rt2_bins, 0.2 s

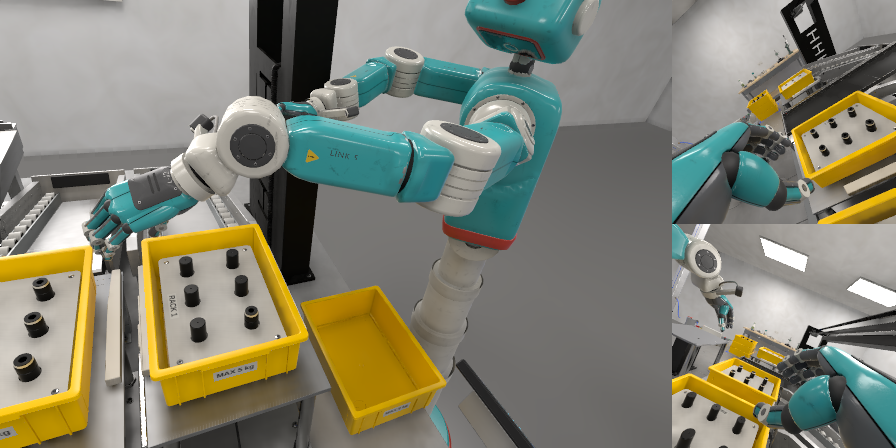R 344 263 454, 0 76 -64, 65 49 58, 36, tips 10 8 82, 14 54 83, 3 54 83, -8 54 80, -18 55 73. L 359 535 452, 40 -5 -91, -54 -82 -19, 35, tips 10 -9 82, 14 -53 83, 2 -53 83, -8 -53 80, -18 -55 72. Camera 84 763 700, 24 -79 -56, -92 -36 12

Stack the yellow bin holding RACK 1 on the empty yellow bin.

0 128 127 123 128 128 128 113 128 128 128 128 128 128 128 128 128 128 128 128 128 128 128 128 128 123 128 128 128 115 128 128 128 128 128 128 128 128 128 128 128 128 128 128 128
